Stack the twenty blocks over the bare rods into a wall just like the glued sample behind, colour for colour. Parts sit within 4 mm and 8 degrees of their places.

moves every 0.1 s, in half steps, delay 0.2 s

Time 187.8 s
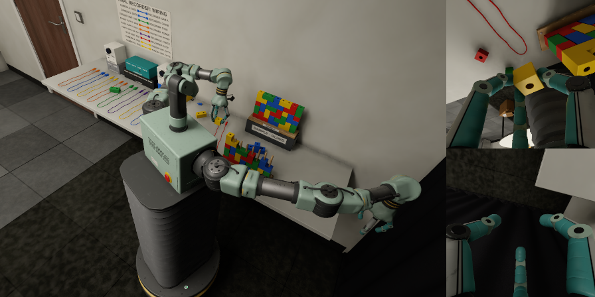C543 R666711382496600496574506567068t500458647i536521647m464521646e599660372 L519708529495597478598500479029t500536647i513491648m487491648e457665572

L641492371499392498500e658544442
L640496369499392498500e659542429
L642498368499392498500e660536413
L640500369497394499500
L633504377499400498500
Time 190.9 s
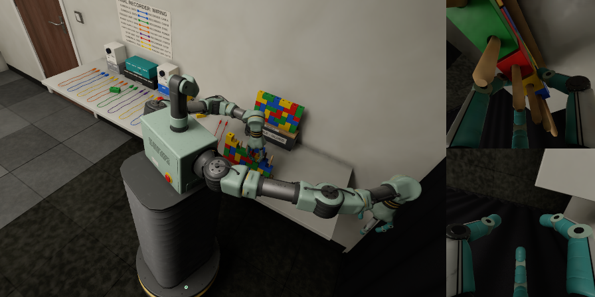C543 R666711382496600496574506567068t500458647i536521647m464521646e598659372 L568733486519597487553501585029t500536647i513491648m487491648e507692540

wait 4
L496496500
hold
hold
hold
R488496512500492500500 Lt500499500i498504499m502504499
R478496528500482500500 L496494502t500499500i499500500m501500500
R462496555500460500500 Lt500501500i501499500m499499500
R446496582502440499500 L496490502t500502500i503498500m497498500
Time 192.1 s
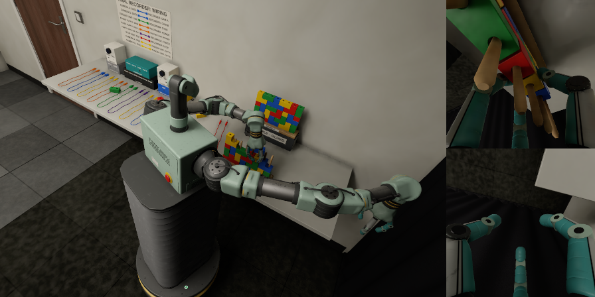C543 R665711384496600495572506569068t500458647i536521647m464521646e598659371 L568733486519597487553501585030t500538648i513491648m487491648e507692540

R429496612502418499500 L497482499t500503500i504498500m496498500
R416496633502404499500 L497468499t500507499i511495499m489495499
R407496647502396499500 L497438499t500513499i522489499m478489499
R405496652503392501500 L497408499t500514499i523489499m477489499
R405496652503390501500 L497388499t500507499
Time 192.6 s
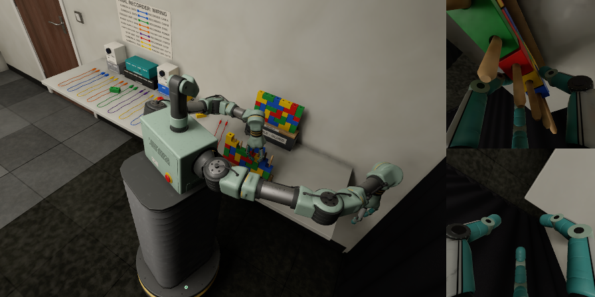C543 R653711404499600494530506595068t500458647i536521647m464521646e596660366 L568729486519597487553501585051t500546647i523485647m477485647e508689541

R405496652503390501500 L493384499t500500499i508496499
R405498652503390501500 L487404506501504502500t500495500
R405502652503390503500 L474432514501508502500t500494500
R405510652503390503500 L450460534503516503500t500494500
R405518652502390504500 L427480551503524503500e451488551
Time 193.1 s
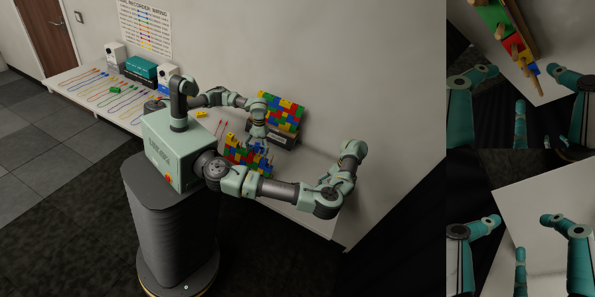C543 R637711433503600496459505591068t500458647i536521647m464521646e599659375 L567710486518598487554501584078t500549647i540477647m460477647e509675542

R405530652501390502500 L403490571504530505500e428496568
R405538652501390502500 L384496582505536506500
R405544652503390501500 L375496591506540508500
R405550652501390502500 L369498594508542507500
R405550652501390502500 L369498594508544507500
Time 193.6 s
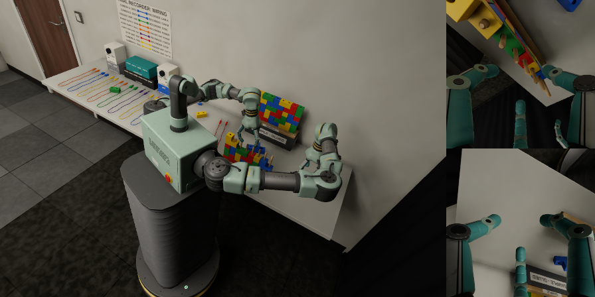C543 R621716459503600498412503547068t500458647i536521647m464521646e603659394 L552708497514598487567500574075t500545646i540477646m460477647e496673554

R407552651501390502500 L368498592508544507500
R407550651501390502500 L367502593508544507500
R407552651501390502500 L367508593509544505500
R406550654501390502500 L367526593509544505500e349498545
R405550652501390502500 L368546592509544505500e343510537
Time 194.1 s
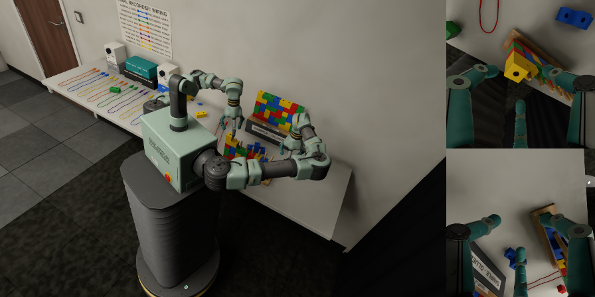C543 R604726489502600500403502476068t500458647i536521647m464521646e601663421 L528708516506599489585500552075t500545646i540477646m460477647e471669568

R407550651501390502500 L369572594509542505500e337526525
R409550650501390502500 L369590594511542504500
R414552639501398502500 L368602592511542504500
R423550624500408500500 L369606589510544502500
R440546594502428499500 L378602583510542502500
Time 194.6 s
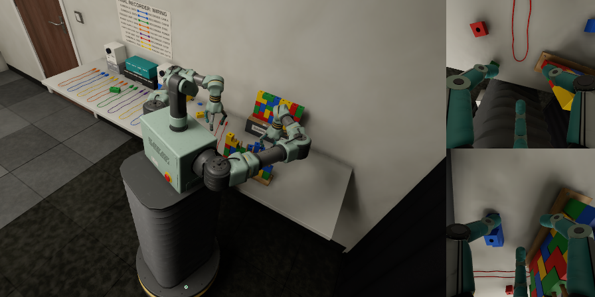C543 R586737521500600500449500414068t500458647i536521647m464521646e588668451 L501722536502600495597500524075t500545646i540477646m460477647e439673573

R458540566502448499500 L390592573510536502500
R477530537502470499500 L415570555509528500500
R490522516 L441548538507520501500
R497512503 L465526520504512500500
hold
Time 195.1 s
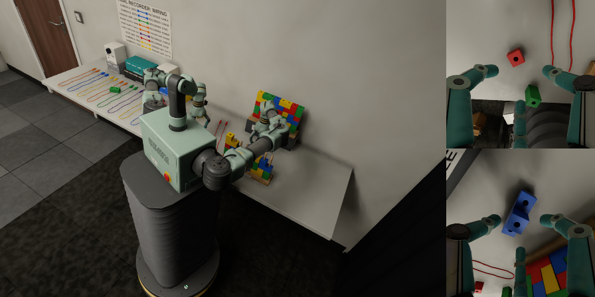C543 R578745535500600500481500402068t500458647i536521647m464521646e577673465 L482738550500600499600500502075t500545646i540477646m460477647e414676569

hold
hold
L499498498
hold
hold
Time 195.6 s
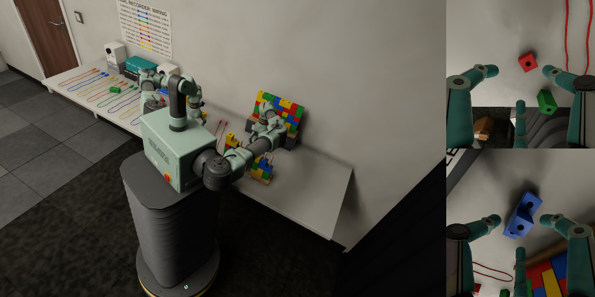C543 R578746535500600500482500402068t500458647i536521647m464521646e576674465 L479741552500600501600500499075t500545646i540477646m460477647e411677568

hold
R502498495 L503496497
R503498492 L504496494
hold
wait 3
R498512496500498500500t500506500i494497500m505497500
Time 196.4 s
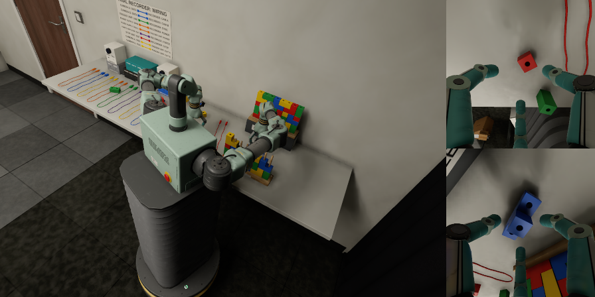C543 R578746535500600500482500402068t500458647i536521647m464521646e577674465 L480741552500600501600500499075t500545646i540477646m460477647e412677568

R497526499t500512500i489494500m510494500
R497536497t500512500i489494500m510494500 L501498497
R498534496t500512500i489494500m510494500
R500522496t500511500m510494500
Rt500505500i495497500m504498500
R498504496t500501500i498499499m501500500
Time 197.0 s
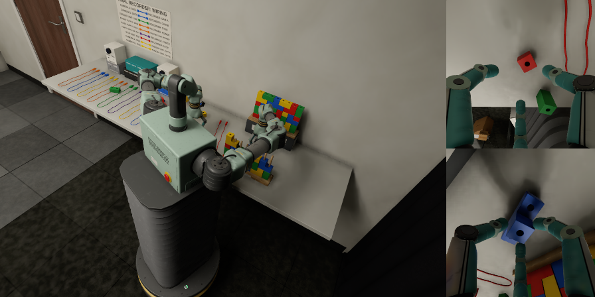C543 R578751535500600500483500402040t500473647i524514647m475514647e576677466 L480741552500600501600500499075t500545646i540477646m460477647e412677568

Rt500504498i492496497m507497497
Rt500508496i487493494m512494495
Rt500507497i488495495m511495495
hold
hold
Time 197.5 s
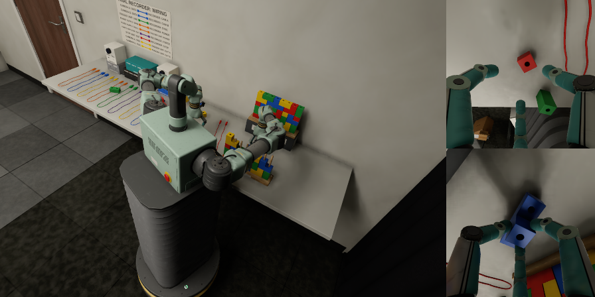C543 R578753535500600500483500402034t500477646i522512647m477512646e576678466 L480741552500600501600500499075t500545646i540477646m460477647e412677568

hold
R498484496 L498498496t500498500i498501500m502501500
R499466494 L498504496t500495500i493504499m507504499
R495432489502502499500 L498518496t500499500i498501500m502501500
R491398480500504500500 L500534496t500494499i493504499m508504499
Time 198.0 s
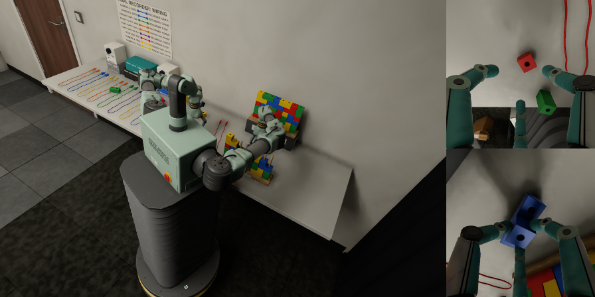C543 R578751535500600500483500402034t500477646i522512646m476512646e576677466 L480741552500600501600500499071t500543646i538478646m462478646e412677568

R480364461500510500500i488496496m512496496 L500550496t500501500i502499500m499499500
R469342442501514502500t500507497i486495494m513495495 L500560496
R456328423499520503500t500508497i485495494m515495495 L501554497i503498501
R447324410499524503500i484494493m515494494 L501542497500500500500
R443336401498528501500t500508497
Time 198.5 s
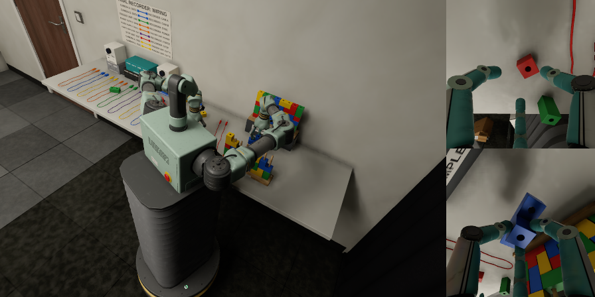C543 R574728529500600501477501403033t500478646i522512646m477512646e583661458 L480750552500600500600500499069t500543646i537479646m464479646e412681568

R441354395498528501500m516494494
R440390393498528501500
R441422397496528502500
R445456404496526502500 L499498498
R452478414496524502500
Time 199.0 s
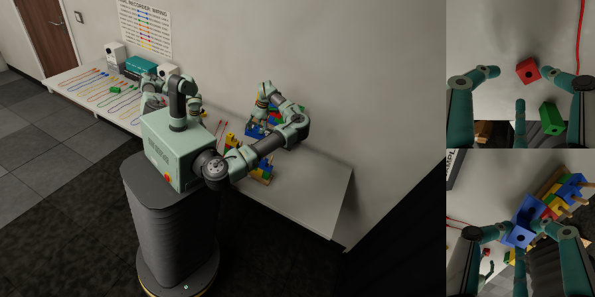C543 R563702510500600500460500408033t500478646i522512646m477512646e588644444 L480753552500600500600500499070t500543646i537478647m464479646e413682568

R462490432498518501500
R473496451498512501500
R484496470
R492498484498504501500
R496498491i484495494m516495494
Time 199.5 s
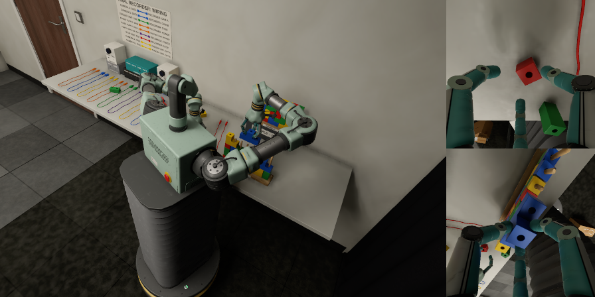C543 R556700498499600499449499414033t500478646i522512646m477512646e591642437 L480753552500600500600500499070t500543646i537478647m464479646e413682568

hold
hold
hold
Lt500508500i495503500m504503501
Li497502501m503502501
Li497502501m503502501
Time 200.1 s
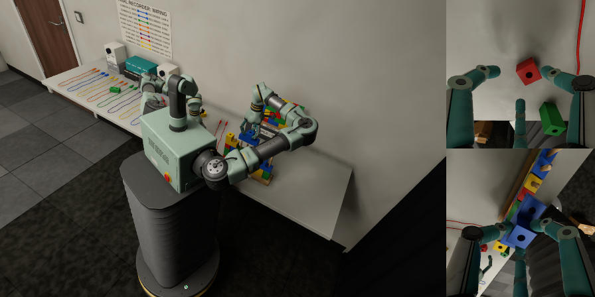C543 R555700497499600498448498414033t500478645i522513647m477513646e591642437 L480753552500600500600500499070t500545646i536479647m464479646e413682568

Lt500502500i496502501m503502501
Li495503500m504502500
Rt500506498i483495493m517495494 Li495503500m504502500
Li495503500m505503500
Li495503499
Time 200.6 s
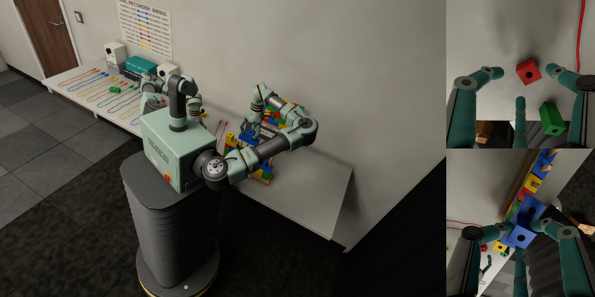C543 R555700497499600498449498414033t500478645i522513647m477513646e591642437 L480753552500600500600500499066t500551646i531482648m469482647e413682568

Li495503499m504503500
Li495503499m505503499
Li496503500m505503500
Li496503500m505503500
Li497502500m504502500
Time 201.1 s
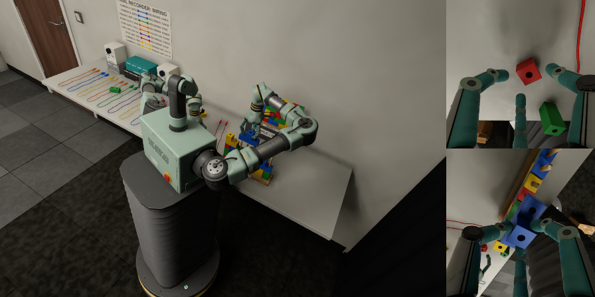C543 R555700497499600498449498414033t500478646i522513647m477513646e591642437 L480753552500600500600500499055t500551646i524486647m475486647e413682568

hold
L500500496
R499506498 L498512496i499500500
R500514500501498502500 L497528495
R500524500 L498536496500498500500
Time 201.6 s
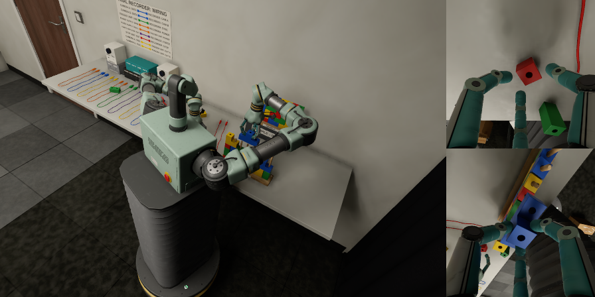C543 R555700497499600499449498414033t500478646i522513647m477513646e591642437 L480754552500600500600500499049t500551646i520489647m480488647e413682568

R500528500 L498536496
R499530498 L501524497
R499530498500500500500
R498538496
R500546496 L498498496
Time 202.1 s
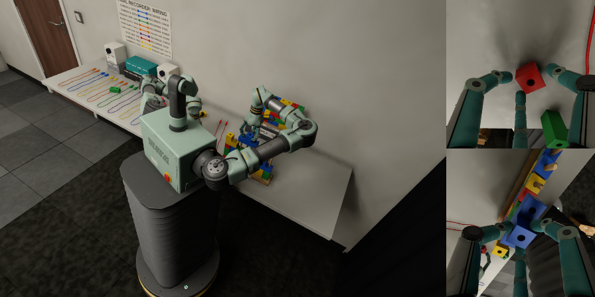C543 R555705498498600499449498414033t500478646i522513647m477513646e592646438 L480760551500600500600500499049t500551646i520489647m480488647e413685568

R500554496
R501554497
R498546496
R497534499t500505498i483495493m518496493
hold
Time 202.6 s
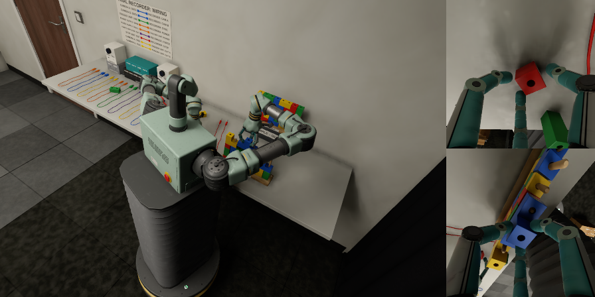C543 R555715498498600498449498414033t500478646i522513647m477513646e593653439 L480760551500600500600500499049t500551646i520489647m480488647e413685568

R497508497
Rm517495493
hold
Ri483496493
hold
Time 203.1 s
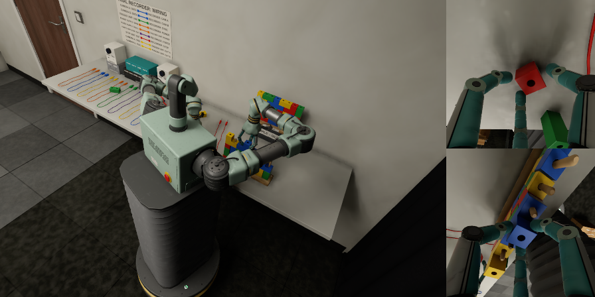C543 R555718498498600498449498414034t500478645i522513647m477513646e593654440 L480760551500600500600500500049t500551646i520489647m480488647e413685568

hold
hold
Rt500504498
R499498498
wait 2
Rt500504499 Lt500491500i497502500m503502500
hold
Lt500492500
Lt500492500i497502500m503502500
Ri482496493 Lt500493500i497502500m503502500
Lt500493500i497502500m504502500
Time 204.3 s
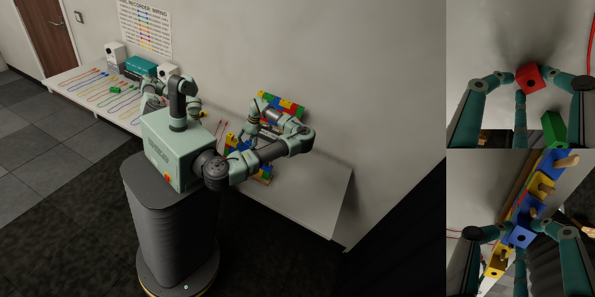C543 R555718498498600498449498414034t500478646i522513647m477513646e593654440 L480760551500600500600500500037t500541647i517490647m483490647e413685568

Lt500493500i497502500
Lt500492499m503502500
Lt500491499i497503500m503503500
Rm518496493 Lt500490498i497504499m503505499
Lt500489497i497506499m504507498
Li496508497m504509497
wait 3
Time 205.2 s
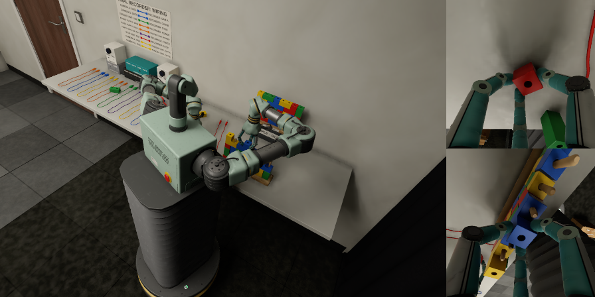C543 R555718498498600498449498414034t500478646i522513647m477514646e593654440 L480760551500600500600500499031t500536647i514490648m486490648e413685568

R499496498t500503499i487496495m513496495 L501486497
R499494498t500501500i495499499m505499499 L501468497
R499484498t500499500i501500500m499500500 L501434497
R498472496t500498500i501501500m498501500 L501400497
R498456496t500497500i502502500m497502500 L503366497500502500500
R499448494t500495500i503502500m497503500 L507342492498506501500
